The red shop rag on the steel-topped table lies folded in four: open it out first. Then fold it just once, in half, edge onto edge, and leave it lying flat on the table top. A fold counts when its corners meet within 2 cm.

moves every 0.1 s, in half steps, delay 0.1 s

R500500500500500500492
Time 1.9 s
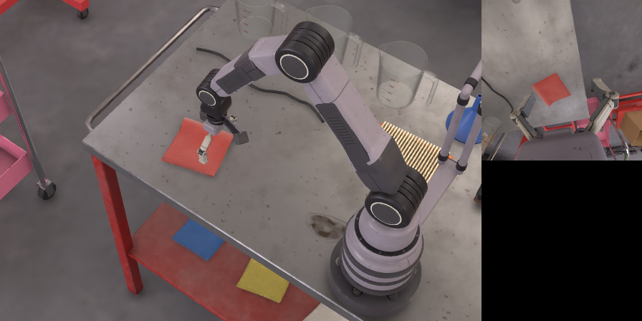C556 R487861503499600500440500420092

R487516518500498500500
R467538546500494500483
R452558565500490500500
R448564567500488500484
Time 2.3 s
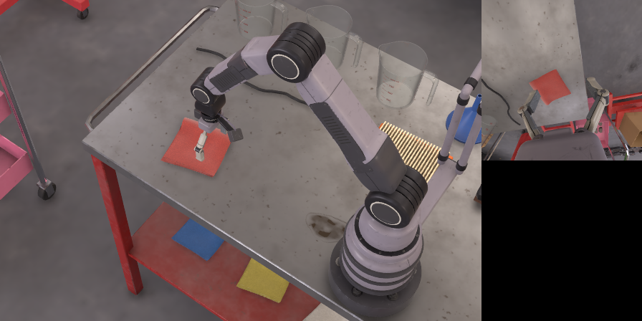C556 R482866509499600500442500419075

R450570565500488500500
R453574562500488500480
R459580557500486500500
R462586551500484500500
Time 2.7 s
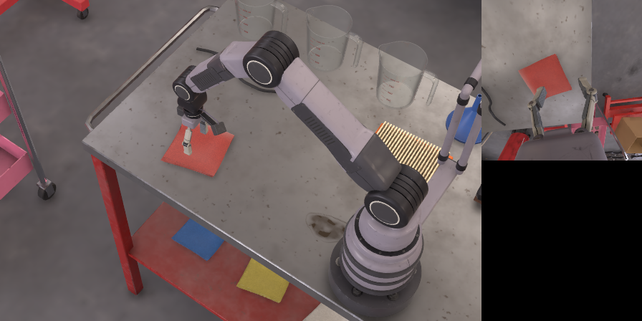C556 R472881522500600500449500414054

R470594539502482500500
R480598528502482502500
R488576516500486502500
R495536507
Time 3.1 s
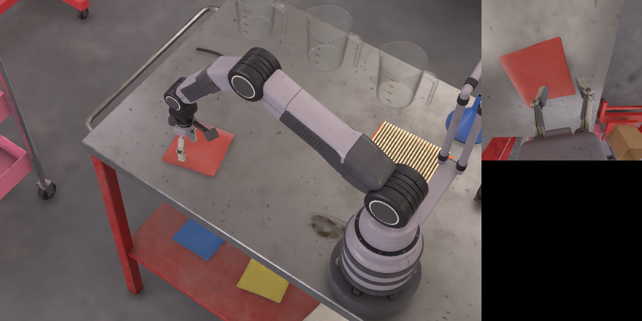C556 R467900530500600500460500408051

hold
hold
hold
R500500500
R500504498
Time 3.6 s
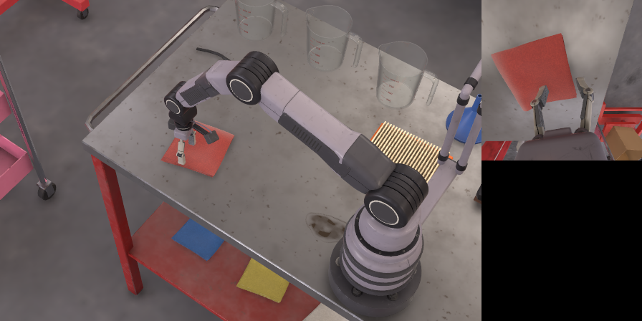C556 R467903530500600500462500408051

R501516496
R503528491502500500500
R505536491
R503536491
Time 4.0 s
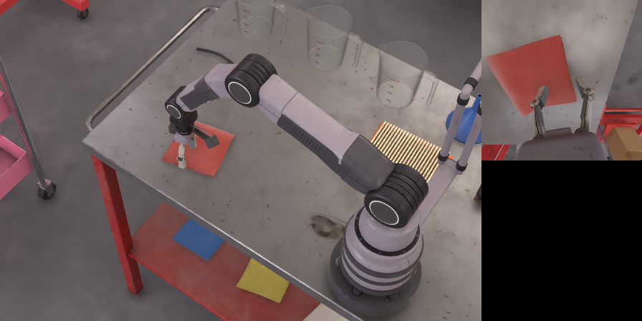C556 R467907529500600501462501408051

R501530496
R502522498
hold
R502508498500500498497
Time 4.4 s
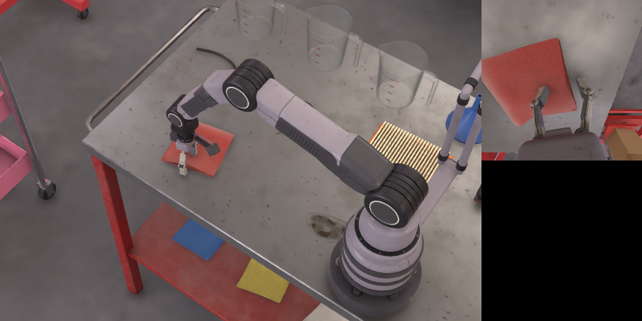C556 R467911528500600501462501408051

hold
hold
R502506498
hold
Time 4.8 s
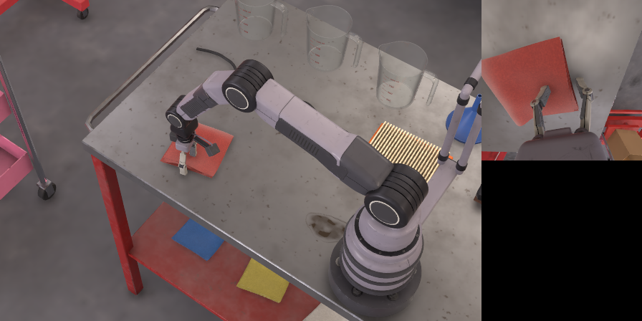C556 R467912528500600502462502408049

hold
R517504493498514500500
R531504489498526500500
R540504485498532500500
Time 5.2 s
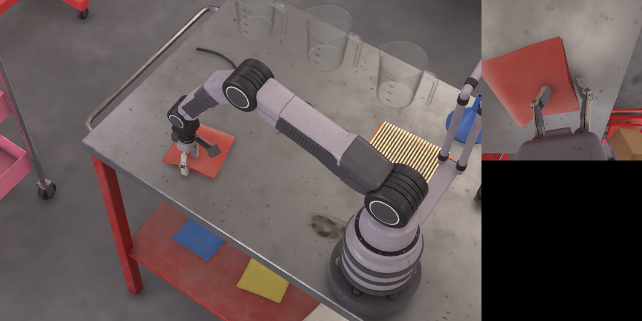C556 R469912528500600502456502410048

R540502485498530500500
R541502487498532500500
R539502488500532500500
R539502488500532500500
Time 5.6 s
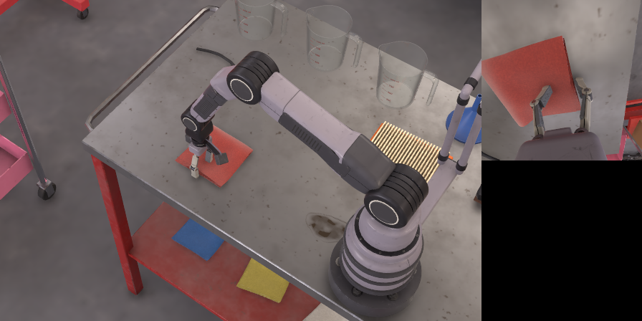C556 R477912525500600501438501422047

R537502490500530500500
R525502494498520500500
hold
hold
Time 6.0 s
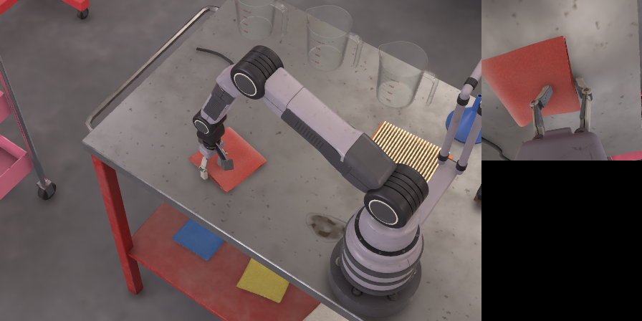C556 R483912523500600501425501433047

hold
R497500494500500500496
R492500491
R493500493
hold
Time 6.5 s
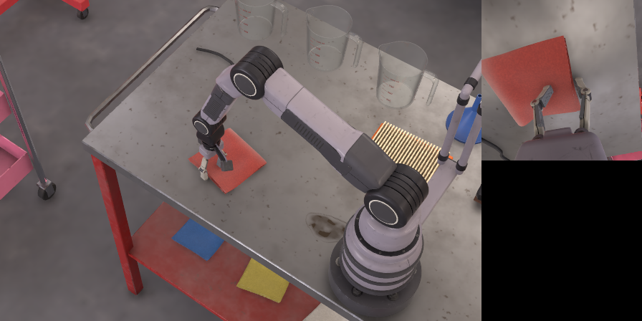C556 R482912522500600501425501434045

hold
hold
hold
R495494497500500500503
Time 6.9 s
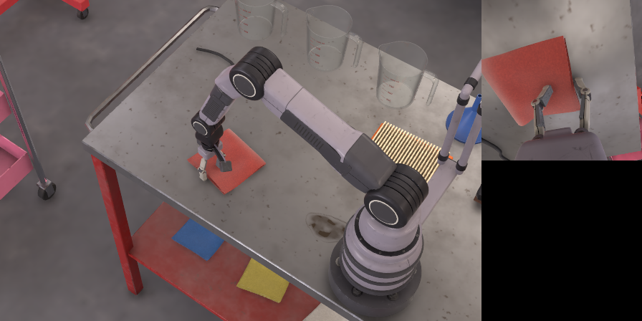C556 R482912522500600501425501434045

R493488495
hold
R498496498
hold
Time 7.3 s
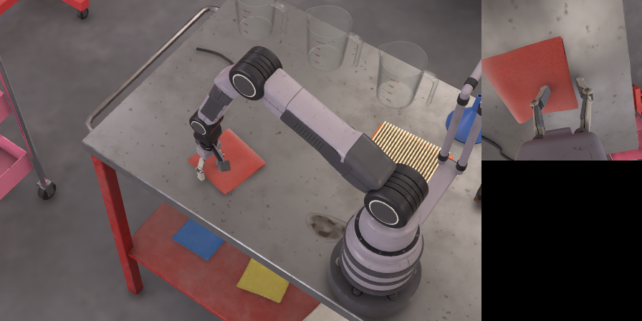C556 R481910521501600501425501434049

hold
hold
hold
R498510498
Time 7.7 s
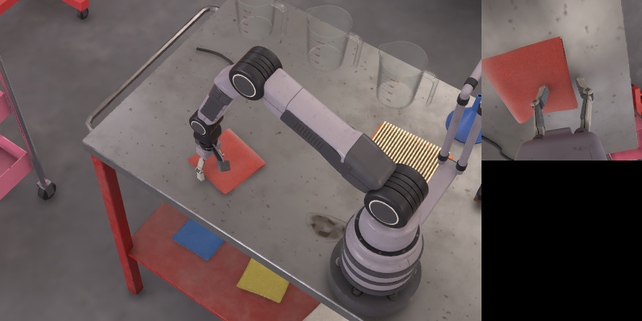C556 R481910521500600501425501434050

R497516496500502500500
R497514496
hold
hold
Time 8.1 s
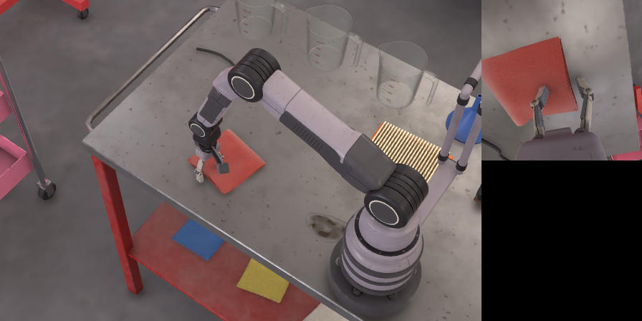C556 R480912521501600501425501434051

hold
R497504496498500500491
R497502496498500500484
R497500494
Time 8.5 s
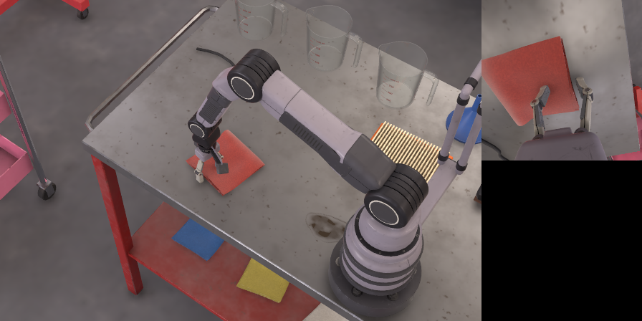C556 R480912521501600501425501434047

R497502494500500500483
R495502495
R497504496498500500490
R497504496493500507500
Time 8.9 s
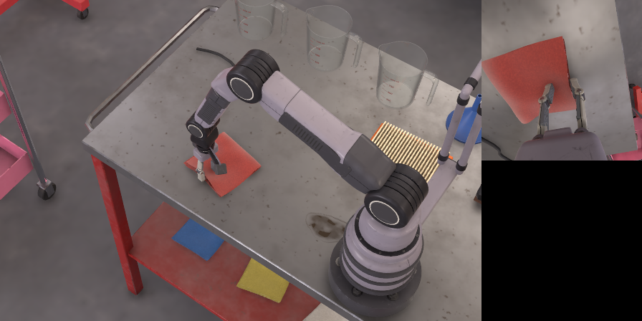C556 R479911520501600501425502434028

R500502498488500514490
R500504498490500512500
R497506496495500505490
R497506496498500500490
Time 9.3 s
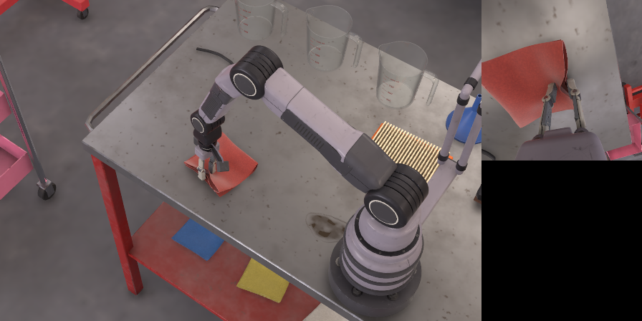C556 R478910520494600496425493434018

R497506494498500500492
R497506494500500498494
R497506494503500495500
R497506494
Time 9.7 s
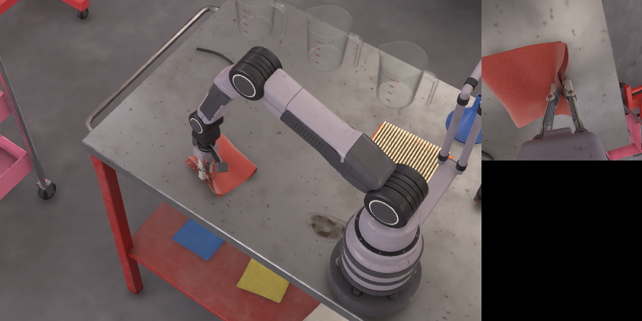C556 R478910519495600496425494435007

R497504494504500497500
R497504496
hold
hold
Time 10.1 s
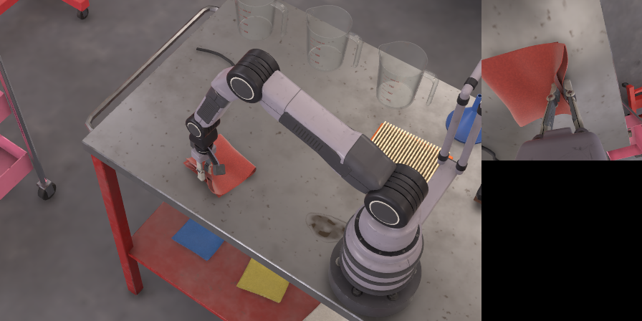C556 R477910518497600498425496435006

hold
R497504496493500505507
R497502494486500512500
R498502498481500519500
R500502500481500521500
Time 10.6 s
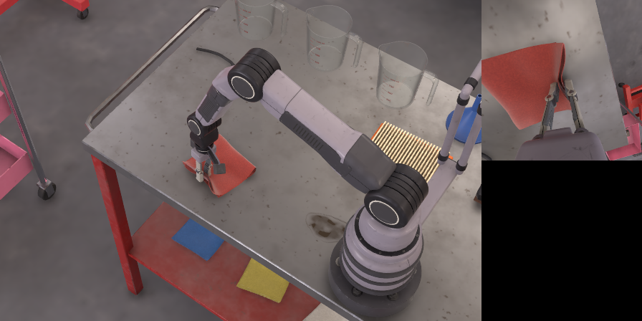C556 R476910518493600494425491435013

R502502500488500514500
hold
hold
R500504500
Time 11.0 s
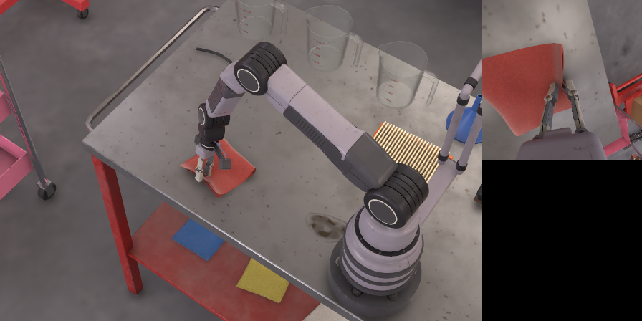C556 R476910518483598486426478436013

R500504500498500500500
R502502500493500507500
R502502500486500514494
R502502500484500517500
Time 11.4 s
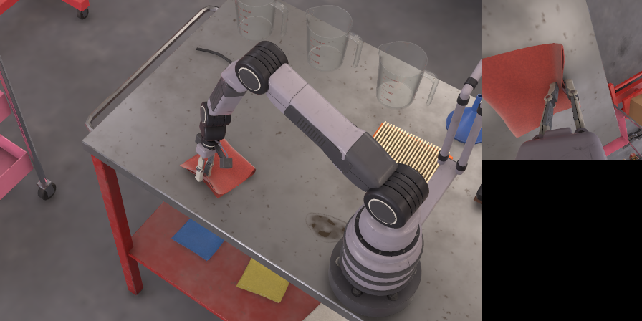C556 R477909518480596483427474437013

R502502502486500514494
R502502502491498509500
R500498500
hold
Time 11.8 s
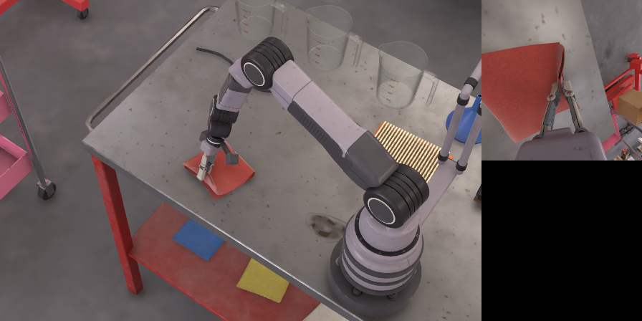C556 R477910518472593475430463439005

hold
R500500500500502500495
hold
R500500500500500500500
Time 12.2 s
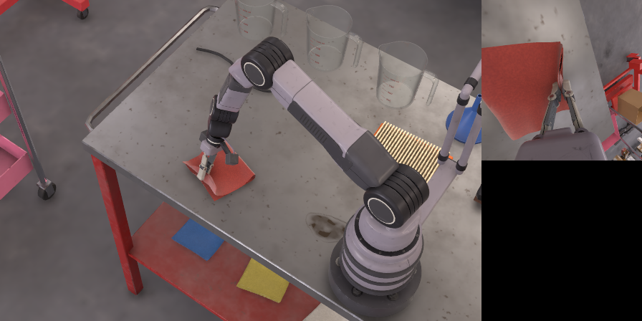C556 R477909518472593476430463439003

hold
R500502500500496500500
R505502495500486500500
R513496492500474500500
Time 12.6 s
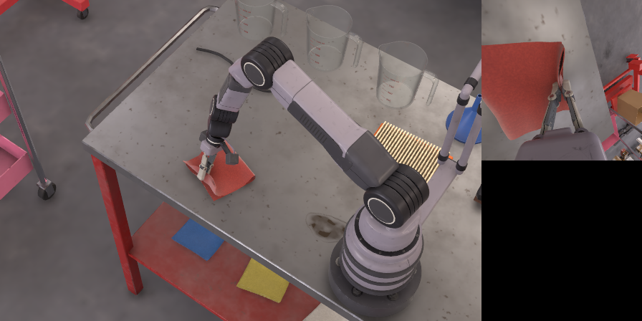C556 R477909518472593475431463438002

R525468506
R539442528
R552440548500504500500
R564454559500508500500
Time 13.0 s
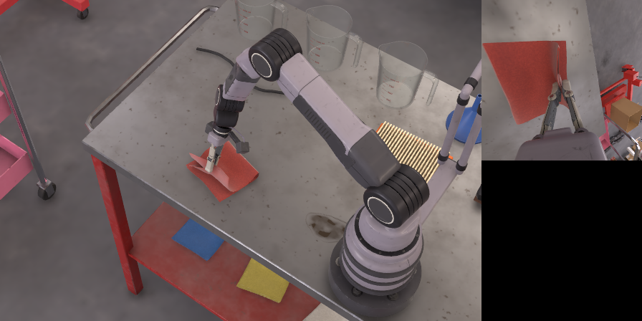C556 R483902521475593473438463431002

R571470564502510498500
R573480565502508498500
R575490565502508498500
R576498567502508500500
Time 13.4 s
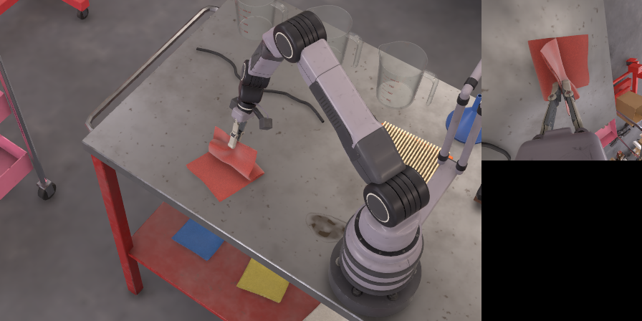C556 R498896534474593475433464435002

R576506567502510498500
R574514567502510498500
R571524565502508498500
R570536560500508500500
